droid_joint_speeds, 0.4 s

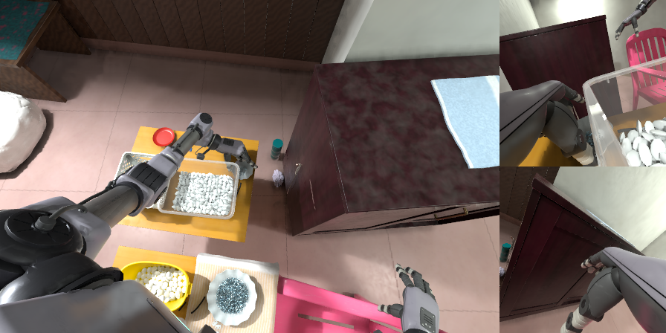R joints -30 25 132 13 -49 15, 373 -315 221, 23 7 -97, 97 9 24, 96, tips 15 -12 123, 26 105 124, 5 106 125, -16 106 122, -40 102 103. L joints 19 21 49 88 -77 -81, 451 264 42, -8 -53 -84, -60 70 -38, 70, tips 15 13 123, 26 -102 125, 5 -43 74, -11 -40 66, -27 -38 60. Torso joints 338. Base. Head 38 69. Camera 204 35 905, 29 22 -93, 62 -79 0

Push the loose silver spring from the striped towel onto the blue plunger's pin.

[0.00, 0.00, 0.00, 0.00, 0.00, 0.00, 0.00, 0.000, 0.000, 0.000, 0.000, 0.000, 0.000, 0.000, 0.000, 0.000, 0.000, 0.000, 0.000, 0.000, 0.000, 0.000, 0.01, -0.01, -0.02, -0.01, 0.00, -0.01, 0.27, 0.000, 0.000, 0.000, 0.000, 0.000, 0.000, 0.000, 0.000, 0.000, 0.000, 0.000, 0.000, 0.000, 0.000, 0.000, 0.000, 0.000, 0.000, 0.000, 0.00, 0.00]
